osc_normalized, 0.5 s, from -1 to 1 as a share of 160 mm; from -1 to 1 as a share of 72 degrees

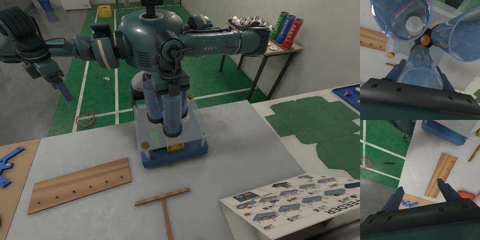R 272 -359 336, 0 0 -100, 83 56 0, 86. L 390 -5 293, 0 0 -100, -9 100 0, 71. Base. Camera 797 -90 693, -63 18 -76, 26 96 1

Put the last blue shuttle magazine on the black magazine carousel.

[0.000, 0.000, 0.000, 0.000, 0.000, 0.000, -0.57, -0.005, 0.001, -0.031, 0.000, 0.000, 0.000, -0.18, 0.000, 0.000, 0.000]
